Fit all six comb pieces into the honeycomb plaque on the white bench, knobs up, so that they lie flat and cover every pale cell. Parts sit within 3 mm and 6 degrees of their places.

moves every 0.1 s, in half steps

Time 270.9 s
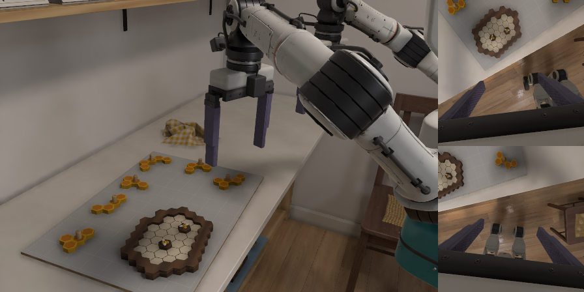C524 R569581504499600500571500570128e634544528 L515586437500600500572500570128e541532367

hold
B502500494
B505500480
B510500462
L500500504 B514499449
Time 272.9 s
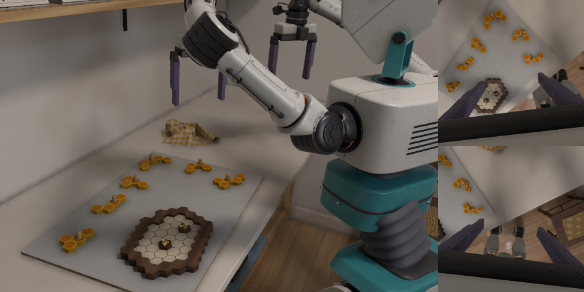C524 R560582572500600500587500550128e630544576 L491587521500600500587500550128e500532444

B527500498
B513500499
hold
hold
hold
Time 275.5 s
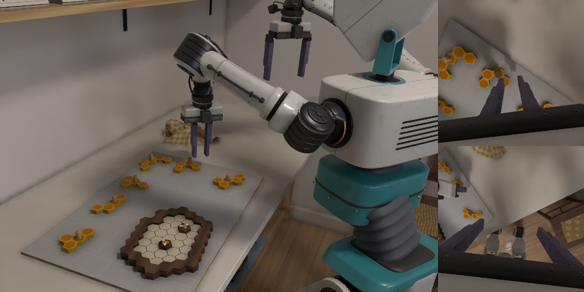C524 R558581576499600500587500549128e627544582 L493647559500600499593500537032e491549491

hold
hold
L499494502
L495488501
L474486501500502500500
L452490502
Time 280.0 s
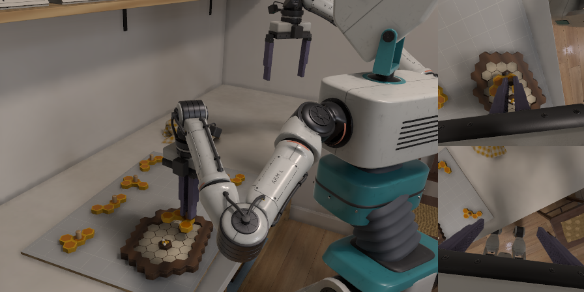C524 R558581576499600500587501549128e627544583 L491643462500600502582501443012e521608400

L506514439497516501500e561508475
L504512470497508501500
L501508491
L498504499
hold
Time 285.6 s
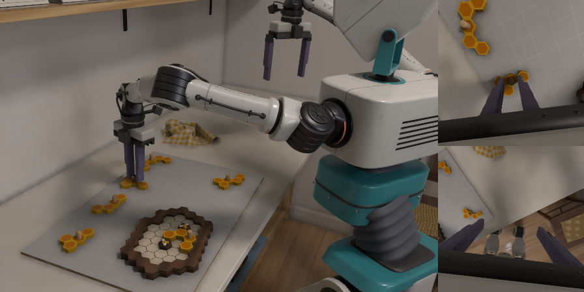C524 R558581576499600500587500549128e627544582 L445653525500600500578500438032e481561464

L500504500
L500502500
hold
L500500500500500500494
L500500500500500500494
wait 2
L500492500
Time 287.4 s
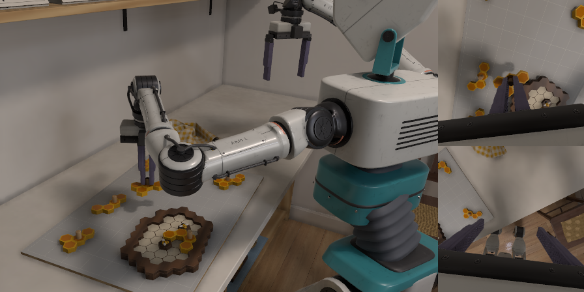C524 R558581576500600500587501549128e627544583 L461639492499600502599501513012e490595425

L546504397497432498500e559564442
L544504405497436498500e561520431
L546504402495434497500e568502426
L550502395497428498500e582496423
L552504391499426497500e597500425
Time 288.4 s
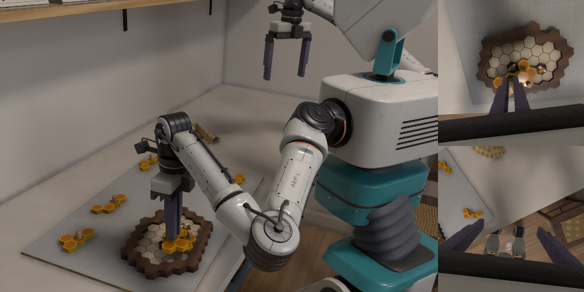C524 R558581576500600500587500549128e627544582 L483645445500600500531500595012e531607395

L502510497
hold
hold
hold
L500502500
L501506498
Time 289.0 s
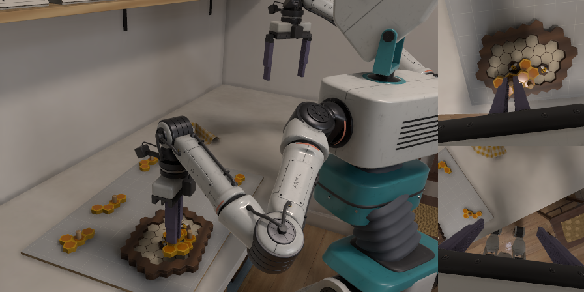C524 R558581576499600500587500549128e627544583 L483647444500600500530500595012e532607395

L501508498
L500510500
L500510500
L500510500
L500510500
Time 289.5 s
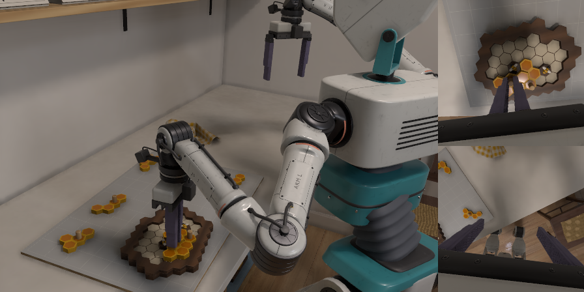C524 R558581576499600500587500549128e627544583 L483650444500600500530500595012e534608394

L501510498
L501508498
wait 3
L500500500500500500520
hold
hold
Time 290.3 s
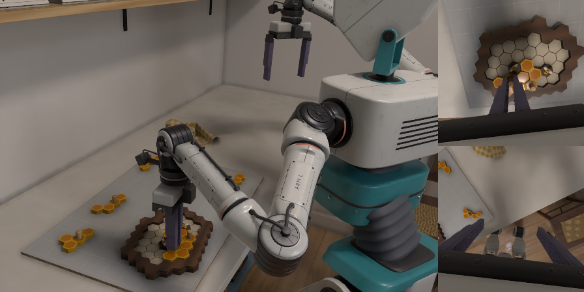C524 R558581576499600500587500549128e627544583 L483651444500600500530500595012e535608394

hold
hold
hold
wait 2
L500490500
L499478502
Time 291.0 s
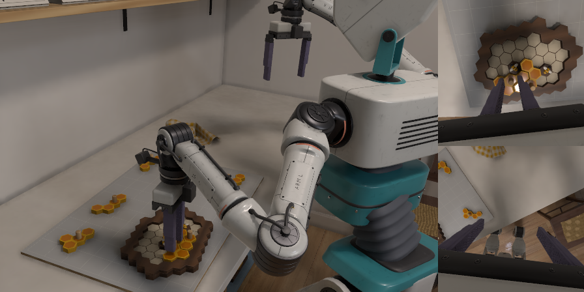C524 R558581576499600500587500549128e627544583 L483649444500600500530500595032e534608394

L491468511500504500500
L480464523500510500500
L457476547498520499500
L435490568500530500500
L421498584501536498500
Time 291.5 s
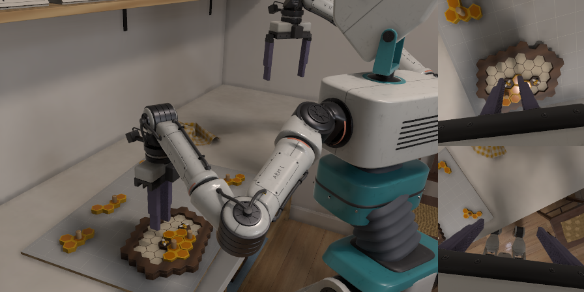C524 R558581576499600500587500549128e627544583 L472643456500600500547500588032e518603400

L416500588500538500500e403468559
L415500590501538503500
L416500592502538501500
L418502589502538501500
L418502584501538503500
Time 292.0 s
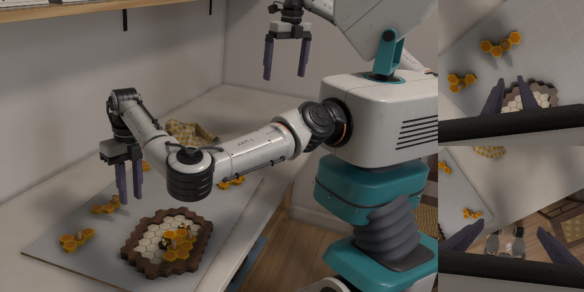C524 R558581576499600500587500549128e627544583 L449644481501600499576500565032e493589419

L424502579501536503500
L434504570502530504500
L455512546503520502500
L477520519502510501500
L493518505e499492506
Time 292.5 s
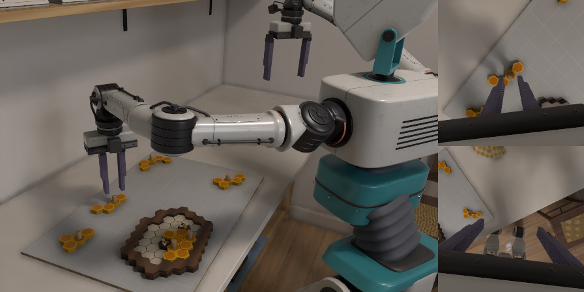C524 R558581576499600500587500549128e627544583 L437646494501600499587500549032e484575436

L498510503e503494499
L499504502e501498498
L500502500e502502497
L501502498e502500497
Le502500497
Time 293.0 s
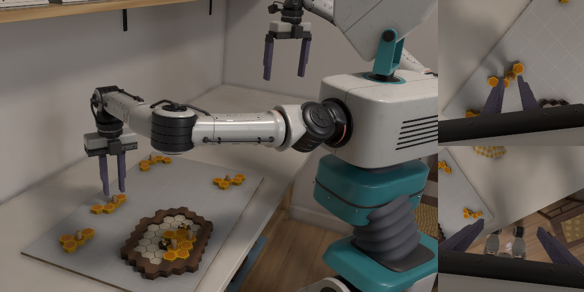C524 R558581576499600500587500549128e627544583 L437647494500600500587500549032e484574436

hold
L500502500
L499510502
L499518502
L499524502
L500526500502500501476
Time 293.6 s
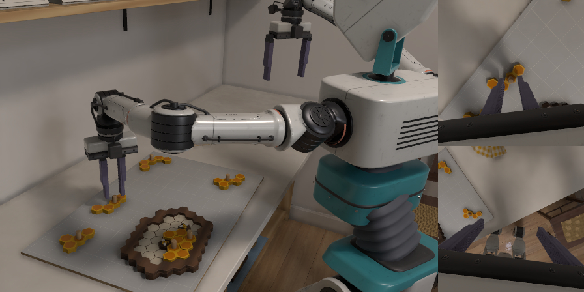C524 R558581576499600500587500549128e627544583 L437650495500600499587500549032e483574437

L499520502e501492503
L500514500500500500500e501490503
Le499500502
L500504500
L500502500
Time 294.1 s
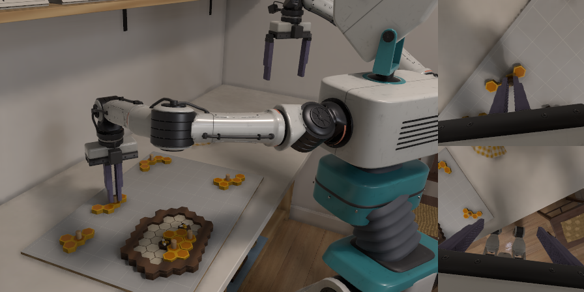C524 R558581576499600500587500549128e627544582 L437654495500600500587500549012e483573437

L500502500500500500494
L500502500500500500494
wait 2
L500492500
L501478498500502500500
L507454488500512500500
L517438475500528500500
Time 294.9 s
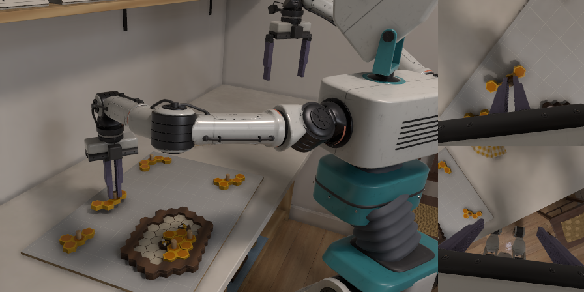C524 R558581577500600500587500549128e627544583 L437649494500600500589500545012e484574435

L531444446500554500500
L547460419498578499500
L555482405498590499500e547604439
L556498403498594499500e556576440
L557502401497596498500e562548437
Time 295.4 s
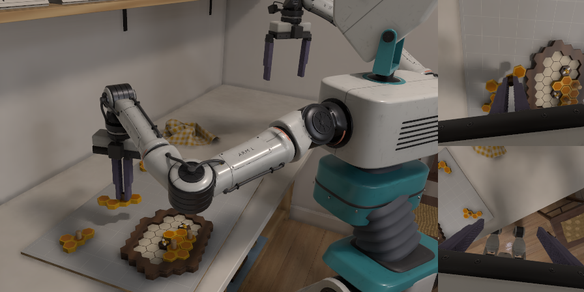C524 R558581576500600500587500549128e627544582 L448640476499600502599501485012e496597417

L556498403496596500500e564536442
L557498406496596500500e568526442
L558498409498596499500e575508439
L554506411498590499500e576504445
L546516420498580499500e575510455
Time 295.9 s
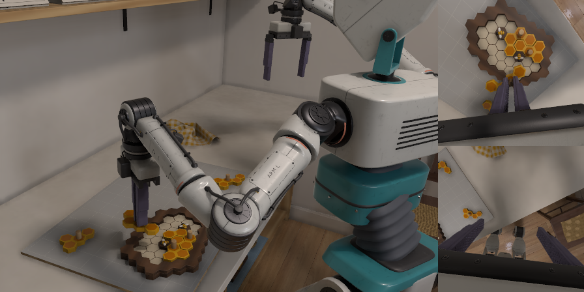C524 R558581576499600500587500549128e627544583 L465640448499600501542501409012e516604401

L529526445498556499500
L514530471498530499500
L506524490
L501514498
hold
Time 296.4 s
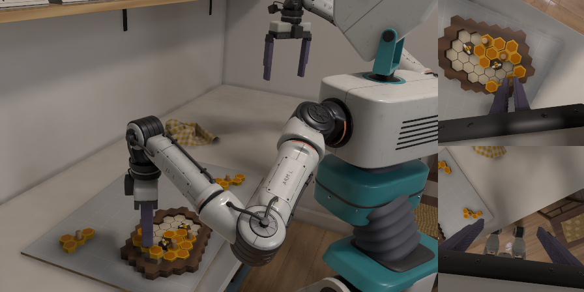C524 R558581576499600500587500549128e627544583 L470646440500600500515500401012e525606397

hold
hold
L500502500
L500506500
L500508500500502500500
L500510500
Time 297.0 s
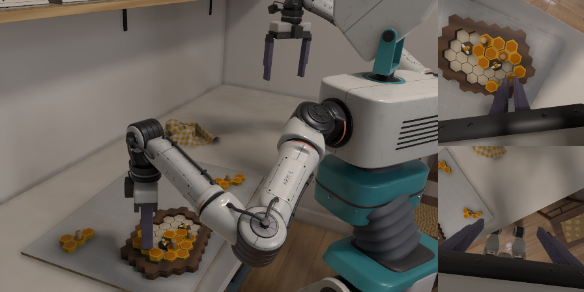C524 R558581576499600500587500549128e627544583 L470647440500600500515500401012e525606397

L502510501
L502508501
L500508500
L500508500
L500508500
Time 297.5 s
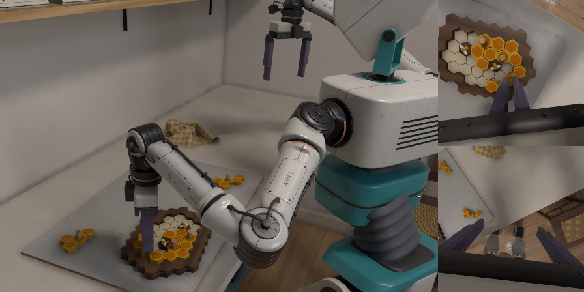C524 R558581576499600500587500549128e627544583 L470650440500600500515500401012e526607397

L498508499
L498506499
hold
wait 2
L500502500500500500521
hold
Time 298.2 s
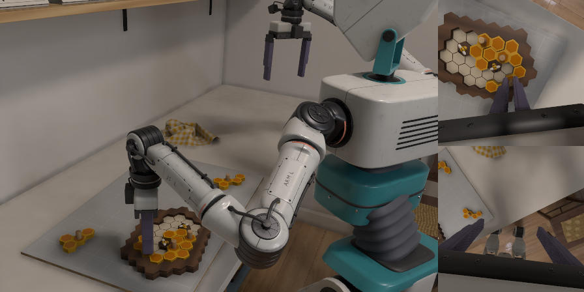C524 R558581576499600500587500549128e627544583 L470651440500600500515500401012e526607397

L500500500
hold
hold
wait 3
L500490500
L496478500
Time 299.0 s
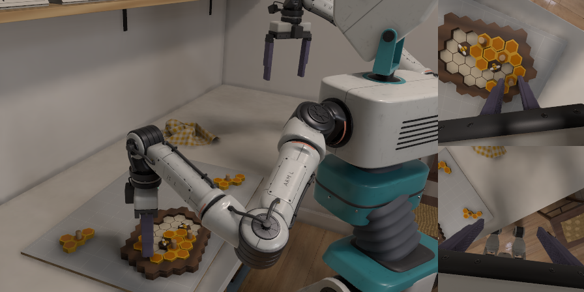C524 R558581576499600500587500549128e627544583 L470650440500600500515500401033e526607397

L481468505500494500500
L463462511500488500500
L431474523500478500500
L403488532500468500500
L389496535500464500500
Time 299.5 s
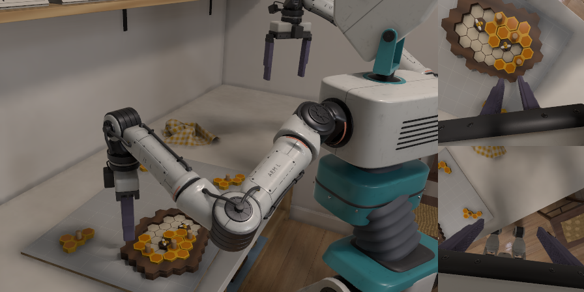C524 R558581576499600500587500549128e627544583 L455643444501600500531500405033e512601403

L384500537499462502500
L388502534499464502500
L400504530501468503500
L432514518500478504500
L463522508500488504500
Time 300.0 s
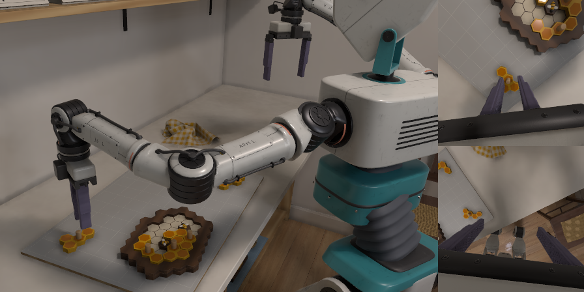C524 R558581576499600500587500549128e627544583 L429643452501600501557500418033e493588418

L482520503501494503500
L494512503e498506503
L500508500499500502500e503514499
Le500508500
hold
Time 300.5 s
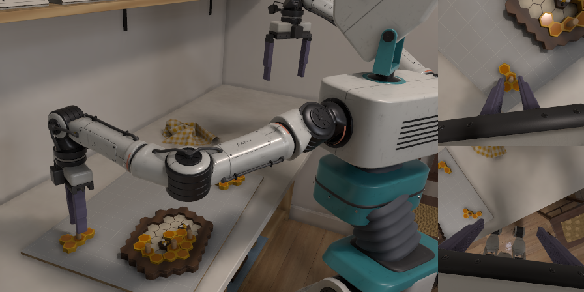C524 R558581576499600500587500549128e627544583 L426647453500600500560500420033e493589420

hold
L498508499
L497518501
L497526501
L498526499500500500475
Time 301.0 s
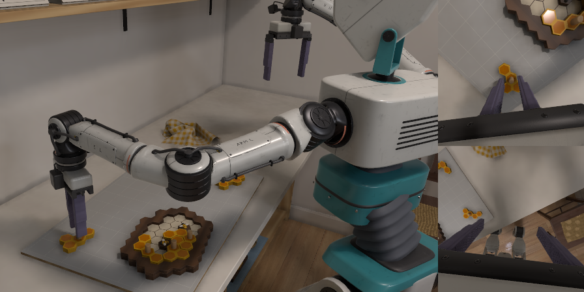C524 R558581576499600500587500549128e627544583 L426650453500600500560500420033e493589420

L500520500
L500514500
L499506502
hold
hold
L500502500500500500494
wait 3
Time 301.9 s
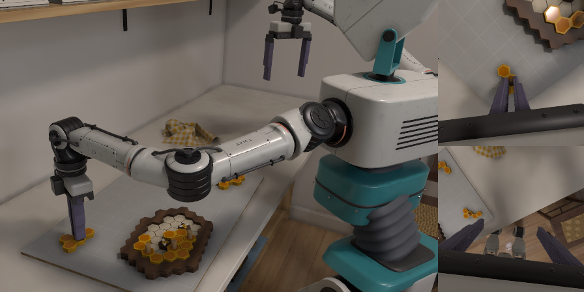C524 R558581576499600500587500549128e627544583 L426654453500600500560500420012e493590420

L500492500
L500478500500498500500
L508458502500486500500
L522444506500470500500
L544456512500444500500
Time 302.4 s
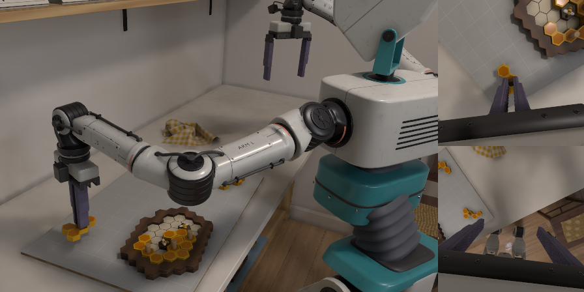C524 R558581576500600500587500549128e627544583 L429644454499600500573501432012e494591419

L562478517499420497500e523524476
L569492521499410497500e525526477
L572498523499406497500e524532482
L571500525501404498500e523530484
L569502524501404498500e522528485
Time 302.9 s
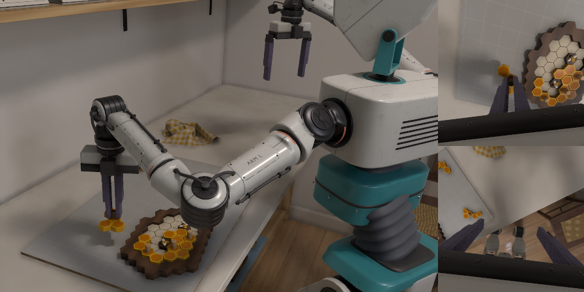C524 R558581576500600500587500549128e627544583 L446642459498600500600502503012e500599413

L569502524502406497500e521516484
L571500525502406497500e519508483
L572502523501404498500e519514488
L571502525501404498500e516510488
L568504523502410497500e514500487
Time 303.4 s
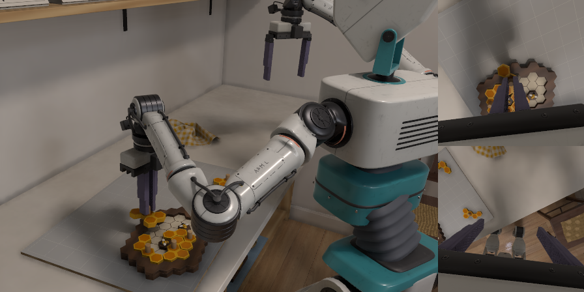C524 R558581576500600500587500549128e627544582 L464642466498600499558501581012e506603409

L562504520502418497500e512504491
L545510514502442497500
L524516507499470497500
L510514503499488497500
L503510502
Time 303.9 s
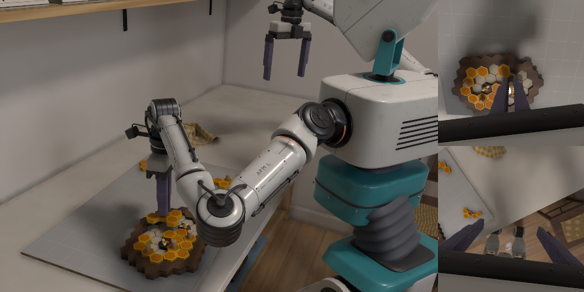C524 R558581576500600500587500549128e627544582 L474645469500600499516501599012e508605407

hold
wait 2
L500502500
L502506501500498500500
L502508501
L500508500
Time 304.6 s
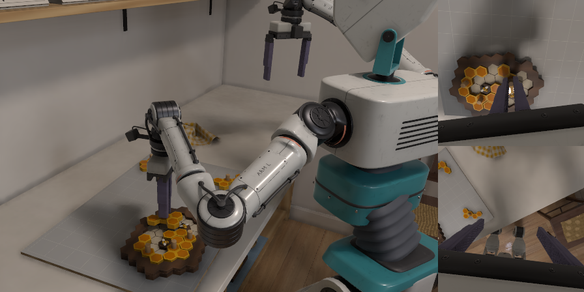C524 R558581576499600500587500549128e627544582 L475647469500600499515500599012e509605407

L500510500
L502510501
L502510501
L500508500
L500508500
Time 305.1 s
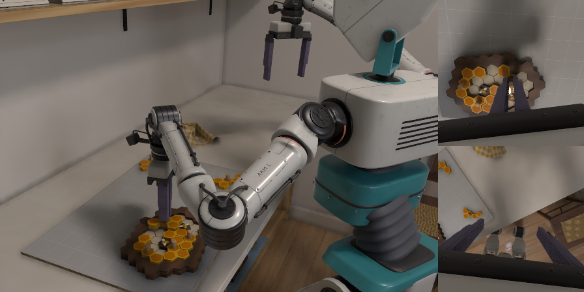C524 R558581576499600500587500549128e627544582 L475649469500600499515501599012e510606407

L501508498
L501508498
hold
hold
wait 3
L503500499
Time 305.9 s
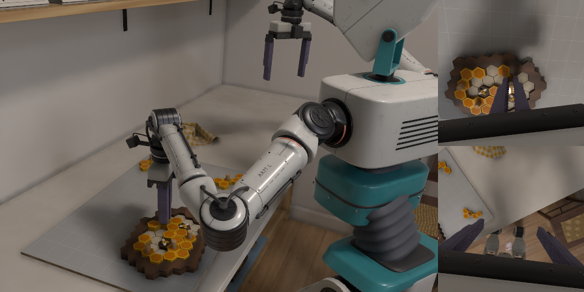C524 R558581576499600500587500549128e627544582 L475651469500600500515500599012e510606406

hold
hold
L503500499500500500521
hold
hold
